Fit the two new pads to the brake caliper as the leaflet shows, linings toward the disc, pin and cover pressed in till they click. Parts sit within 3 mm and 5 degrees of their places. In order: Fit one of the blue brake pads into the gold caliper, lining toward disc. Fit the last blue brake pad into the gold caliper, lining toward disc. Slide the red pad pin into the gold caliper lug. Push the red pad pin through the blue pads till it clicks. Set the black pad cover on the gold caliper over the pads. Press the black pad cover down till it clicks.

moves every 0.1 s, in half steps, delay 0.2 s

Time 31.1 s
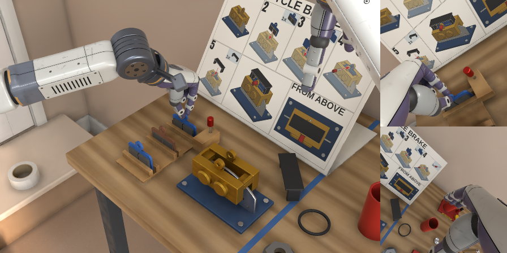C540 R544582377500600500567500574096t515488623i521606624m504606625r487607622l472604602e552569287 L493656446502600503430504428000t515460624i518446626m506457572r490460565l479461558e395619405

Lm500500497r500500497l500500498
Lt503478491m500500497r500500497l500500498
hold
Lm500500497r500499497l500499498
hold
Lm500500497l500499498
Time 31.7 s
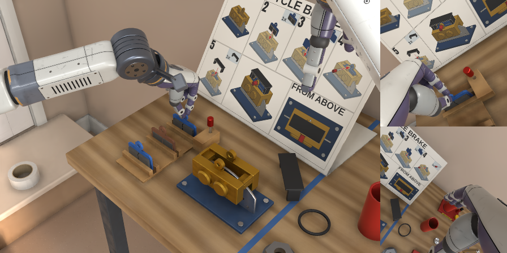C540 R544582377500600500567500574096t515488623i521606624m504606625r487607622l472604602e552569287 L493656446502600503430504428000t515459624i516447626m506456567r490460559l479460554e395619405

Lm500499498r499499499
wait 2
L500494500m500499499r500499499l500499499
L500488500
L502478499
L502472499e502482506
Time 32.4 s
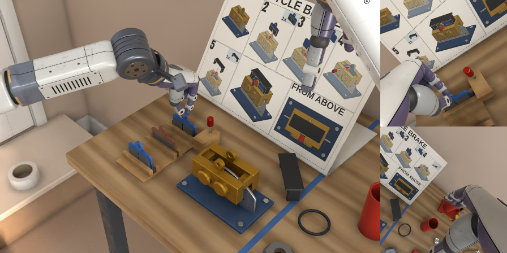C540 R544582377500600500567500574096t515488623i521606624m504606625r487607622l472604602e552569287 L493656446502600503430504428000t515459624i516447626m506455563r490458557l478458551e395619405

L502464499
L499460498
L498452497
L499446496
L500440493
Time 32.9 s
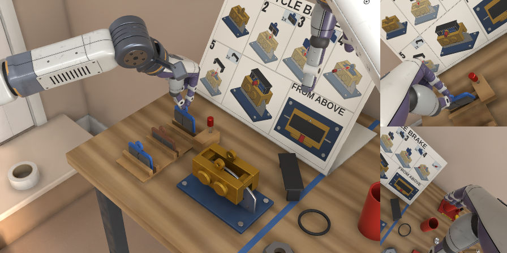C540 R544582377500600500567500574096t515488623i521606624m504606625r487607622l472604602e552569287 L493649446502600503430504428000t514459624i516447625m506455563r490458556l478458551e395616406

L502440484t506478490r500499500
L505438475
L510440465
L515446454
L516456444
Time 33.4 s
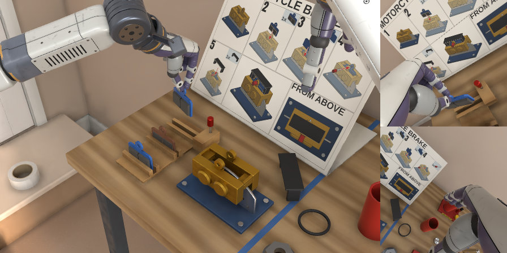C540 R544582377500600500567500574096t515488623i521606624m504606625r487607622l472604602e552569287 L493635443503600503430504428000t513459624i516447625m506455563r490457556l478458551e396611408

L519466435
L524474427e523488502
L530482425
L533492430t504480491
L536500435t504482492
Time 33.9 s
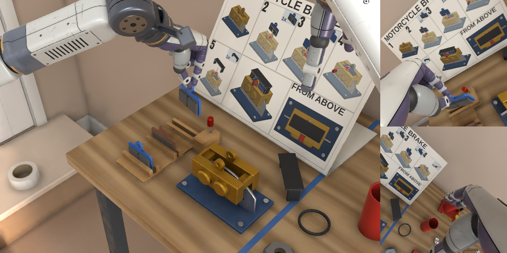C540 R544582377500600500568500574096t515488623i521606624m504606625r487607622l472604602e552569287 L498625429503600503430504428000t514457623i517449625m506455563r490457556l478458551e401607408

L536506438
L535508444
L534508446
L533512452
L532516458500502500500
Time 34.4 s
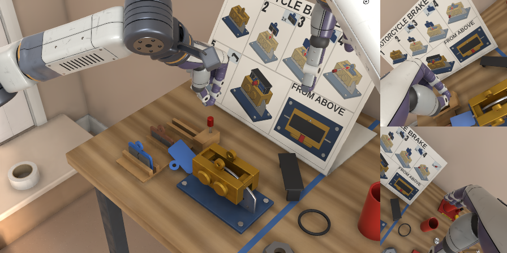C540 R544582377500600500567500574096t515488623i521606624m504606625r487607622l472604602e551569287 L506624413503600503430504428000t512456623i517450624m506455562r490457556l478458551e411607407

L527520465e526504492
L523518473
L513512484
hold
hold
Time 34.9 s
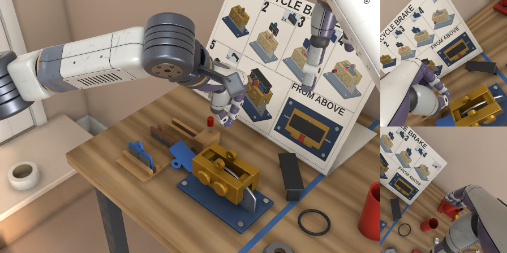C540 R544582377500600500567500574096t515488623i521606624m504606625r487607622l472604602e552569287 L513628403502600503430504429000t512456623i517450624m506455562r490457556l478458551e418609405

hold
L487500509t505485493i503516492m500501501l500501501
L470500517t504497498i501503497m500502504r500500503l500500503
L455498522t503511501i499489500m500500506r500504506l501502506
L446498523t502516502i497484501m500502508r500504507
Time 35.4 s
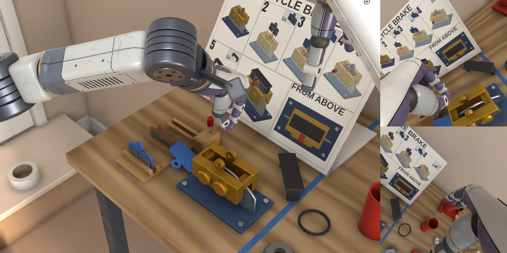C540 R544582377500600500567500574096t515488623i521606624m504606625r487607622l472604602e552569287 L512629404502600503430504429000t512456622i517450624m507455563r490457556l478458551e418609405

L442498528m500500503r500502506l500501503
L437500532i499493501m500500502l500500502
L434500531m500500502
L429506530m500500502r500500501l500500502e418496503
L424508531m500500502r500500501
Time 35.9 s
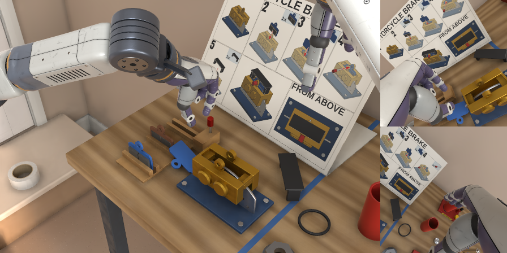C540 R544582377500600500567500574096t515488623i521606624m504606625r487607622l472604602e552569287 L499629410503600503430504429012t515472624i515435625m507456570r490460565l478460557e405610407

L421512533m500500502
L424520533l501501501
L428530533
L438546529
L448560522
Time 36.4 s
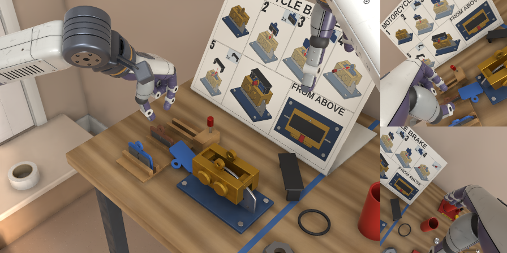C540 R544582377500600500567500574096t515488623i521606624m504606625r487607622l472604602e552569287 L480632418503600503430504429012t515473624i515434625m507457574r490460566l479460559e384610407

L464568514
L477568508
L487566506
L492562505
L495556503
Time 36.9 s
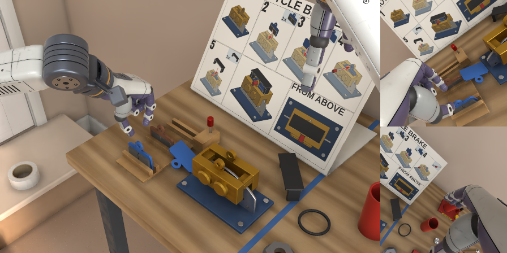C540 R544582377500600500567500574096t515488623i521606624m504606625r487607622l472604602e552569287 L470647422503600503430504429012t515473624i515434625m507457574r490460566l479461560e370612402

L499548503501500497500
L501530502
hold
hold
hold
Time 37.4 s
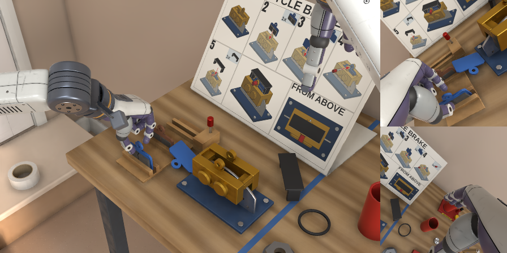C540 R544582377500600500567500574096t515488623i521606624m504606625r487607622l472604602e552569287 L470658423504600503430505429012t515473624i515434625m507457574r490460566l479461560e367616401

Lt500495500i500504500
hold
L501500502t500495500i500505500
Lt500495500i500505500
Lt500495500i500505500
Lt500495500i501505500
Lt500495500i501505500
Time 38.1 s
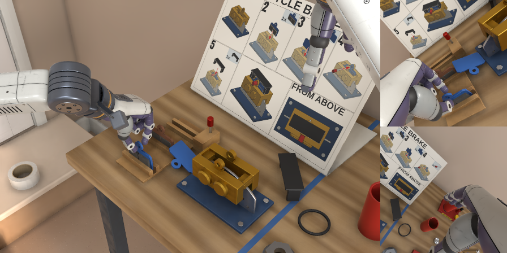C540 R544582377500600500567500574096t515488623i521606624m504606625r487607622l472604602e552569287 L470658423504600503430505429004t515467624i515440625m507457574r490460566l479461560e367616401

Lt500495500i501505500
Lt500495500i500505500
Lt500496498i500504498
Lt501491496i502510496m500500498r500499498l500500498
Lt502485494i503515493m500500497r500500497
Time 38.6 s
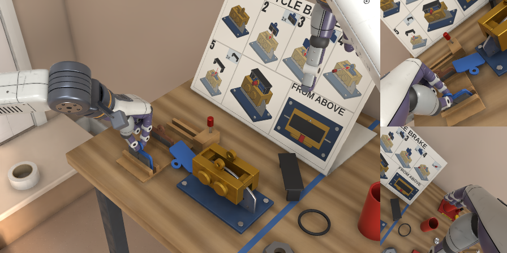C540 R544582377500600500567500574096t515488623i521606624m504606625r487607622l472604602e552569287 L470658423504600503430505429000t515461625i516445626m507457574r490460566l479461560e367616401

Lt502485494i503515494m500500497r500500497l501500497
Lt501486495m500500497r500500497
Lm500500497r500500497l501499498
Li501514494m500500497r500500497l500500498
Lm500500497r500500497l500500498
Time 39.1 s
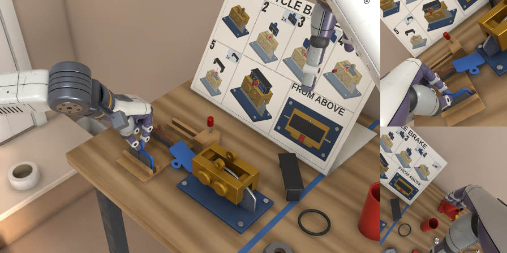C540 R544582377500600500567500574096t515488623i521606624m504606625r487607622l472604602e552569287 L470658423504600503430505429000t517458624i518447625m507457570r490460563l479461557e367616400

hold
Lm500500497r500499497l500499498
hold
hold
L500494500t500488495m500499498r499499499l500499498
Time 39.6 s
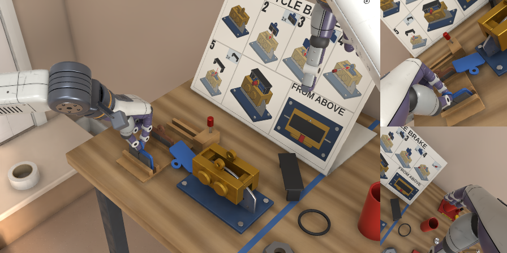C540 R544582377500600500567500574096t515488623i521606624m504606625r487607622l472604602e552569287 L470658423504600503430505429000t516458624i517448625m507456565r490460558l479460553e367616401

L500490500
L500486500
L500488500m500499499r500498499
hold
L502496499
hold
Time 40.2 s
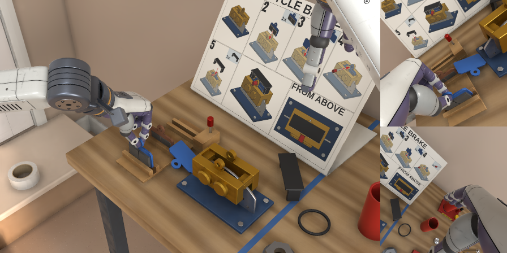C540 R544582377500600500567500574096t515488623i521606624m504606625r487607622l472604602e552569287 L470656423504600503430505429000t516458623i517448625m507455563r490458556l478459551e367616401

hold
L500498500
L500496500
L500490500
L500482500e502488503
